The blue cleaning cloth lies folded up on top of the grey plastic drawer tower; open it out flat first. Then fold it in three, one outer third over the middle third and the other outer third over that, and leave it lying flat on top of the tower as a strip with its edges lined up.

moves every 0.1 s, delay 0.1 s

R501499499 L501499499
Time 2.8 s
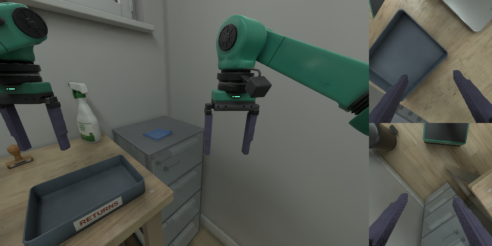C519 R525546319500600500400500497080e566520270 L419542316500600500400500497080e418516250

R501498499 L501497499
R500493499e499493501 L500492499e500493501
R500486499e500486501 L500486499e499486500
R500479498e499480501 L501479498e500480501
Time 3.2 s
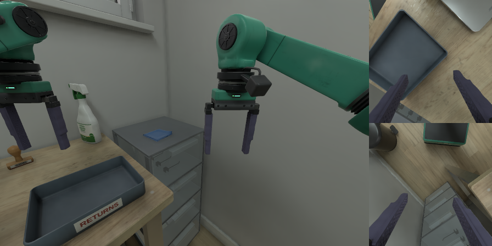C519 R525546319500600500400500497080e566520270 L419542316500600500400500497080e418516250

R501474498e497479501 L501474498e504478503
R501473499e496478501 L501473499e505478504
R501477499e498479501 L501476499e502479503
R500478499e498479500 L500477499e501479502
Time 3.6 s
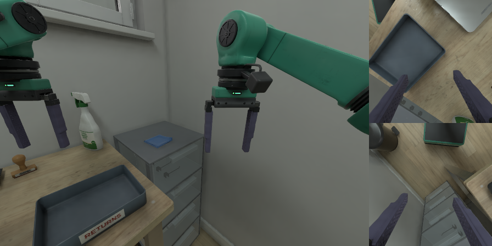C519 R525544319500600500400500497080e565520270 L419540316500600500400500497080e419516251

R500478499e499479500 L500478499e501479501
R501479499e500480501 L501479499e500479501
R501479499e500480501 L501479498e500479501
R501478499e499480501 L501479499e501479501
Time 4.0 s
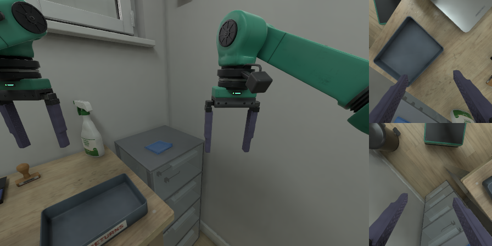C519 R525544319500600500400500497080e565520270 L419541316500600500400500497080e419516250

R500478498e499479501 L500478499e501479501
R500479498e500480501 L500478499e500479501
R501481499e501480501 L501481498e499480500
R501486499e503482501 L501486499e497482499
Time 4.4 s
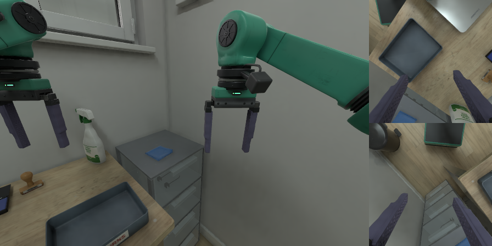C519 R525545319500600500400500497080e565520270 L419541316500600500400500497080e419516250

R501492499e502490501 L501492499e498489500
hold
hold
hold
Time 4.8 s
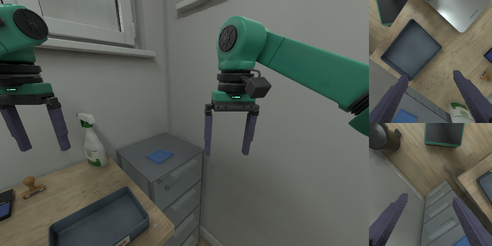C519 R525546319500600500400500497080e566520270 L419542316500600500400500497080e418516250

hold
hold
L499498498
L496497497501501500500
L490496495503501499500
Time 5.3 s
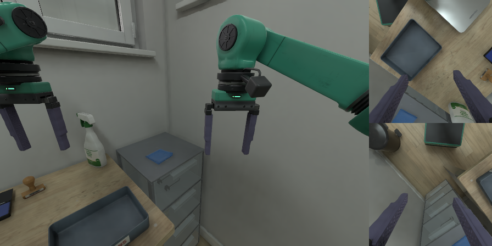C519 R525546319500600500400500497080e566520270 L418542316500600500400500498080e417516249

L484495492504502498500e492501490
L477493489505504497500e491501487
L472493487507505496500e487502484
L467494484508506496500e484505480
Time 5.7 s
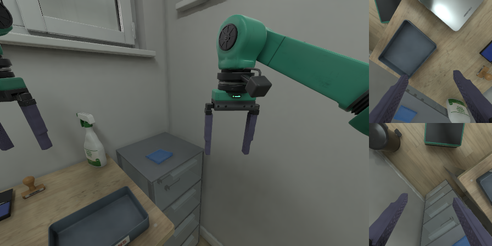C519 R525546319500600500400500497080e566520270 L409540312505600508400505503080e413517243

L464496482509508496500e482508478
L462500480510510495500e480512476
L461505479512511494500e479516474
L463510480513513494500e479521475
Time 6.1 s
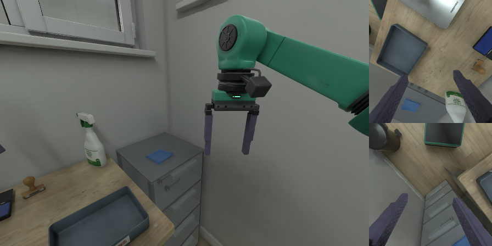C519 R525546319500600500400500497080e566520270 L392540304516596523402511519080e404523231

L467516483514516494500e479526477
L472523487516519494500e479531480
R501500499 L480529493517522495500e480535485
L489532501519524496500e482538491
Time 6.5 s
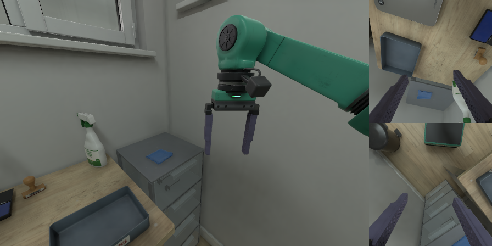C519 R525546319500600500400500497080e566520270 L380550299533586538413512548080e395536223

L500532510521527497500e484540499
L513531519522529498500e487541508
L525528528524531500500e491539514
L536525536526533503500e495536522
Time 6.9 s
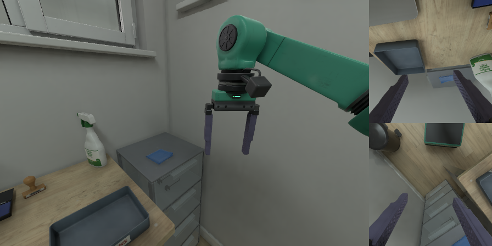C519 R525546319500600500400500497080e567520270 L384564307554570546442493581080e389554225

Re499500500 L544523544527533507500e499533531
L550528552526532514500e503530539
L552532560524529523500e508522544
L548538562521525531500e512513543
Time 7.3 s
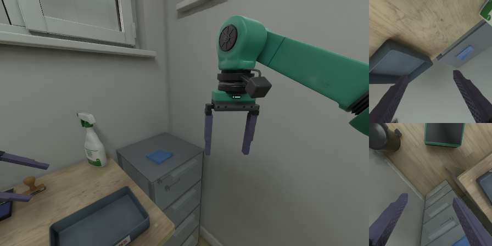C519 R525546319500600500400500497080e567520270 L404577330562566541491454588080e391567241

L543535561521522536500e515509539
L540528557522521539500e517506537
L539517551523521540500e517502532
L542505546524522539500e518498530
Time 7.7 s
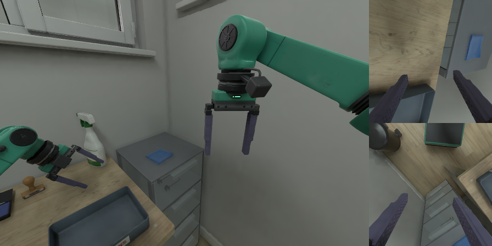C519 R525546319500600500400500497080e566520270 L421589355535581547550441564080e397569257

L545496541524522536500e518498526
L549489535523522534500e518494523
L550484527522522531500e517494520
L549481520521522527500e515495516
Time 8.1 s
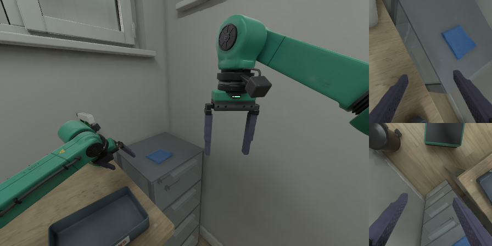C519 R525546319500600500400500497080e566520270 L442585370514575564591464522080e405566268

L546482514519519524500e514497513
L541484509516516520500e512494511
L535487505513514515500
L527490502510511511500
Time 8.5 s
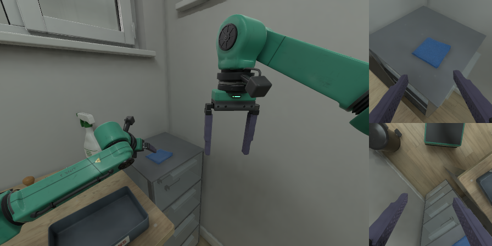C519 R525546319500600500400500497080e566520270 L460579376511563577599492492080e410564273

L518493500506507507500
L508496500503503503500
hold
hold
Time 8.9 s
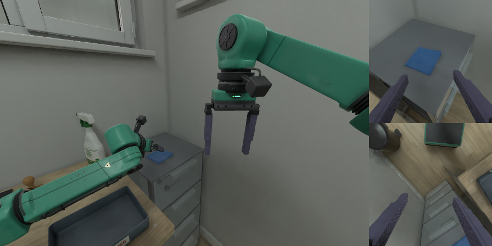C519 R525546319500600500400500497080e566520270 L465577376512559580599500485080e412564274

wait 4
L500498498
hold
hold
L500499498
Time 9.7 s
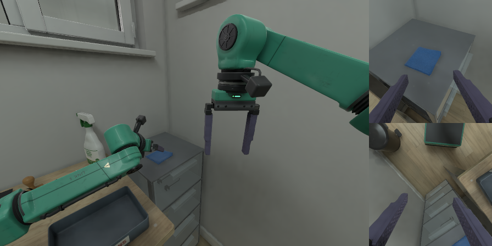C519 R525546319500600500400500497080e566520270 L465577376512559580599500485080e411564274

hold
R500500501501502500494 L500500500
R496502510505511501500 L500503504
R492505520508521502489 L500505509500499501500
R490507524510525504500 L500507512
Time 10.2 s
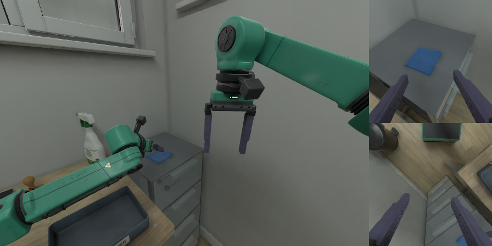C519 R523547323499600506401498513069e565520270 L465578378511559580599500486080e413564275

R491507525510526506494 L500507512501499500500
R491507525510526508500 L500507511
R491507525509526509494 L499506511501499500497
R491509526508525511500 L500506511
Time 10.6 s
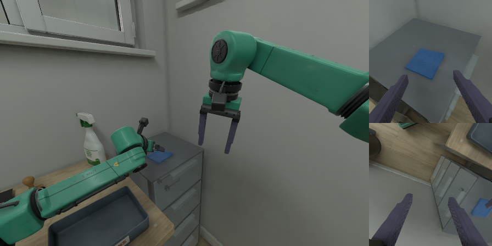C519 R519551335494598521414485549057e565521271 L465582383510558581599500487080e416565277

R490511526507524513495 L500507511500499500500
R490512525507524515500 L500507512500499500500
R490513525506524517494e508507503 L500507512501499500500
R491514525504524518500e507508504 L500506511501499500500
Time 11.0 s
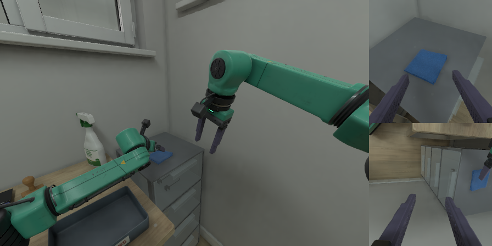C519 R514556346484593533442464573046e567524273 L464585389509558581599500488077e420566279

R491515524502523519494 L499506511
R490517525501522521500 L499507511501499500503
R490518526499521522495 L500507511501499500497
R491519526497521523500 L499506511500498500500
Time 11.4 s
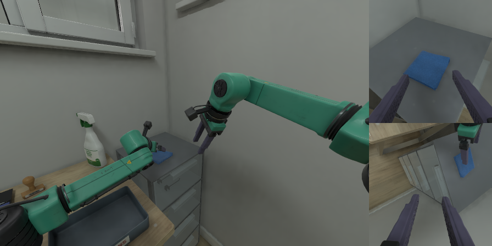C519 R510564357470586541482453586035e570530276 L464588394508558581599500490078e424567281

R491520525496520523497 L500506512
R491522525494519524500 L500506512501499500500
R491523525493518525500 L499507511
R490523526491518525500 L498507511501499500500
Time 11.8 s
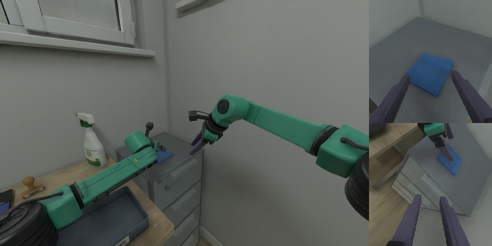C519 R506574369454577544523463590032e571539281 L464592400507558581600500491074e429568284

R490523526488517525500 L499507511
R490524526486515526500 L500507511500499500503
R491523524486513524500 L500506510
R495515514492508515500 L500502505501499500500
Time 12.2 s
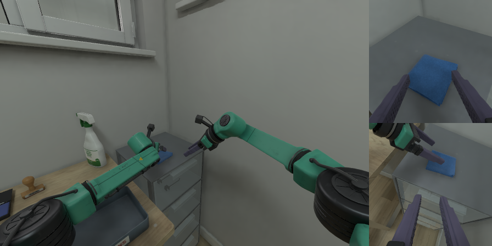C519 R501584380437567541551496586032e564553287 L463595406506558581600500493076e437568286

R497505503498504506500 L500499500501499500495
R499498498
L500498496
hold
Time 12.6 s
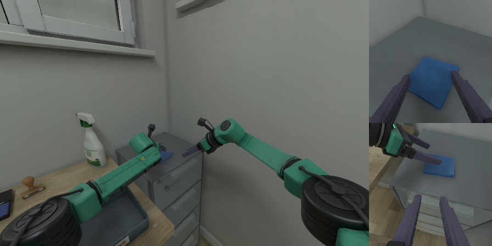C519 R501585381435564542554500584032e564555288 L463595406505557582600500493071e438568286

hold
hold
hold
hold
hold
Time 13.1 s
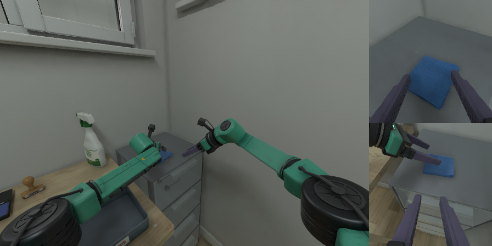C519 R501585381435564542554500584032e564555288 L463595406505557582600500493071e438568286

hold
R500498497
R500498496
hold
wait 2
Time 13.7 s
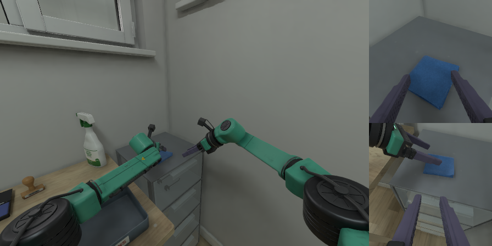C519 R501585381436564542554500584032e565555288 L463595406505557582600500493071e438568286

L500509506505500500500
L500518513510500499500
L501522516512500499500
L502521514511500499500
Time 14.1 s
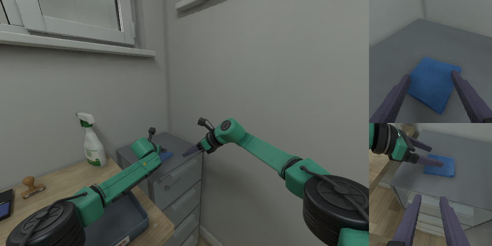C519 R501585381436564542554500584032e564555288 L463600410505550586600500494071e442574286

L502516507507501500500
L501510500
L499506497500500500500
L499507495
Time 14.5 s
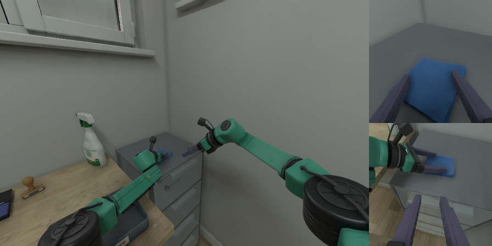C519 R501585381435564542554500584032e564555288 L464607414507543590600500493071e450577286

L500505488498501500500
L499501479497502501500
L498501473496502501500
L499501471496502500500
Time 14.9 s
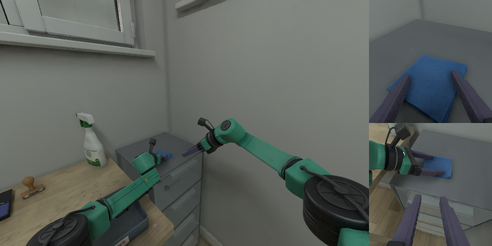C519 R501585381435564542554500584032e564555288 L464608409508546589600500491071e435579284

L500501471496503501500
L500500471496503501500
L501500471495503501500
L500501471495503501500
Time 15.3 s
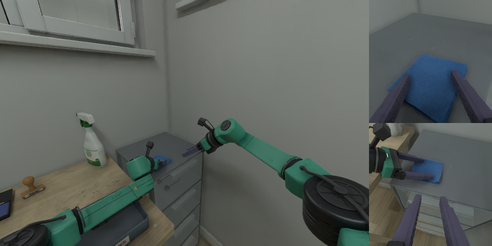C519 R501585381435564542554500584032e564555288 L464608397510550586599500488071e423579279

L500501471496503501500
L501501471496503500500
L501498478496502500500
L500495489
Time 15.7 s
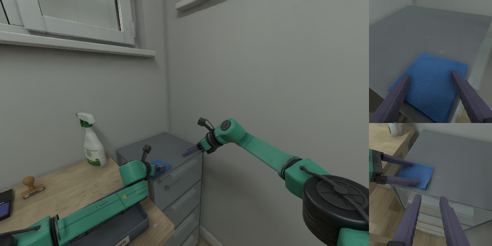C519 R501585381435564542554500584032e564555288 L465608385514555583599500484071e415578274

L501488497
L501481499500501501488
L504481496497504501500
L507488491493508502476
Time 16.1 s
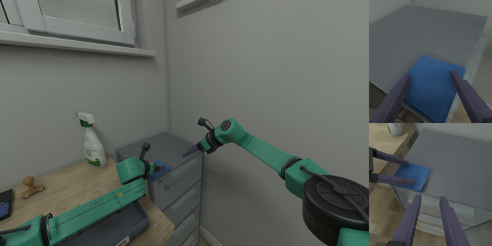C519 R501585381435564542554500584032e564555288 L465603384514556582598501482067e414575274

L511492488490511503500
L512494488489512504487
L513494488489512504500
L512494487490512503500
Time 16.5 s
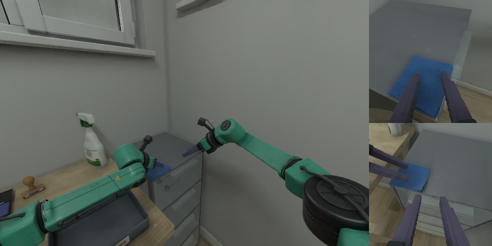C519 R501585381436564542554500584032e565555288 L469600380524568570594501467034e415568276

R500499498 L510495489492510502500e507488505
Le505491504
hold
hold
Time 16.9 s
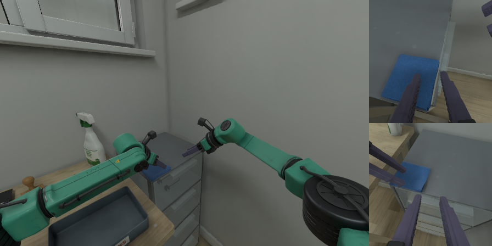C519 R501585381435564542554500584032e564555288 L473599377529574560590500456034e416565277

L497514499
L496526499500499500500
L496524499
L498513499
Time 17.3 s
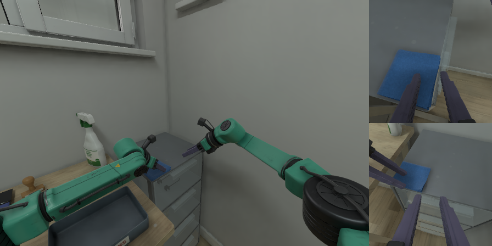C519 R501585381435564542554500584032e564555288 L472606377529575560590500457034e416568277

L500506499
L500503499500500500493
L498501499
L497500500500500500485
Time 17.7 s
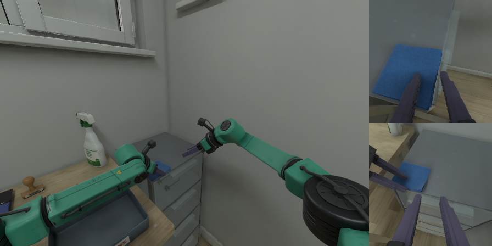C519 R501585381435564542554500584032e564555288 L471609377529574560590500457034e416569276

L496499501
L496499501500500500490
L496499501500500500490
L496499501501500500495
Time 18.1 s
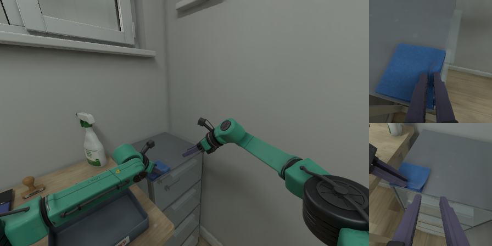C519 R501585381435564542554500584032e564555288 L470609378529575560590500457009e416569276

L496499501501500500495
L496499501
L497499500
hold
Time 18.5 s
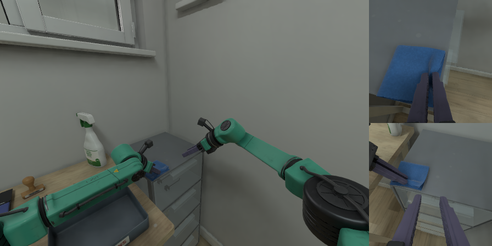C519 R501585381435564542554500584032e564555288 L468609379529574561590500457006e415569276

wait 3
L500498499
L500493499
L500486500
L499479500
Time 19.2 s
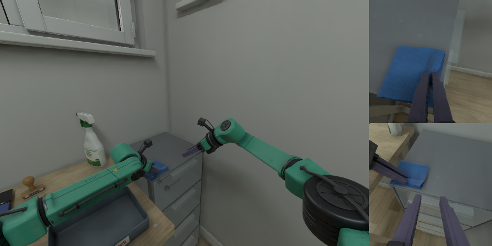C519 R501585381435564542554500584032e564555288 L468607379529574561590500457006e415568276

L498477500
L499485500
L500494499
hold
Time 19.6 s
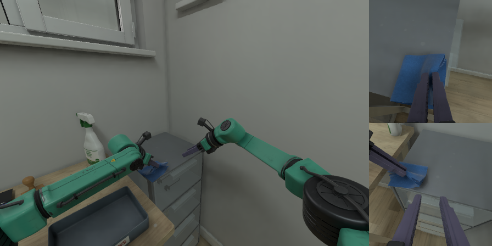C519 R501585381435564542554500584032e564555288 L467600379529574561590500457006e416566277

hold
R494503501497505504503 L500499499
R488508503494510509497
R485510505493512511500
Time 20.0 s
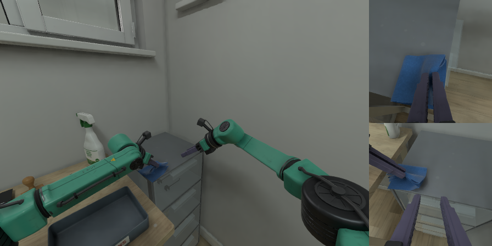C519 R498587382435562543560507580035e564557288 L467600379529574561590500457006e416566277

R485510505493513511492
R485509505493513511500
R486509505493513511500
R486508505494513511500
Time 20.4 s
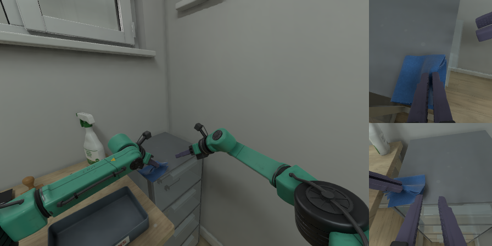C519 R492591385434556549571526565027e562560289 L467600379529574561590500457006e416566277

R486509505494513511496
R486509505493513511500
R486509505493513511500
R486508506494513511500
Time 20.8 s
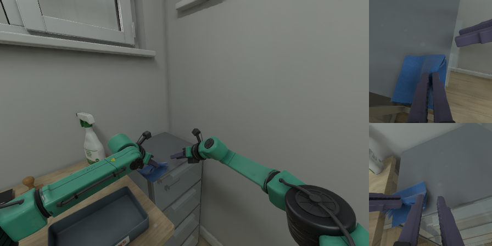C519 R485596388435551556576545547023e558563289 L467600379529574561590500457006e416566277

R487509506494513511497
R487509505493513511500
R488508504494512510500
R492504502496508506500
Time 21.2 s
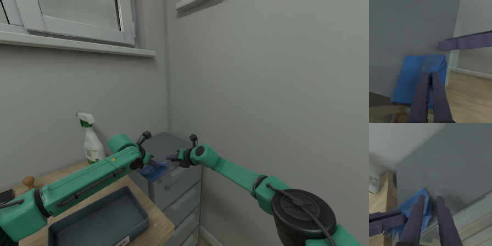C519 R479600391439547563575561527020e553566290 L467600379529574561590500457006e416566277

R497501499499503502500
hold
hold
hold
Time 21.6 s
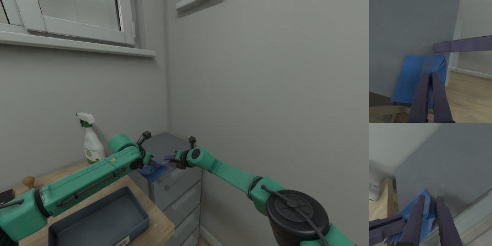C519 R479600391439547564574562525020e552566290 L467600379529574561590500457006e416566277

R501499498
hold
R502499498
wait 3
R497500495
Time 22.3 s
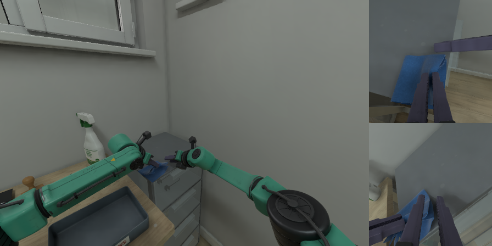C519 R479600391439547564574562525020e553566290 L467600379529574561590500457006e416566277

R494500492
R493500491
R493500491
R493500490
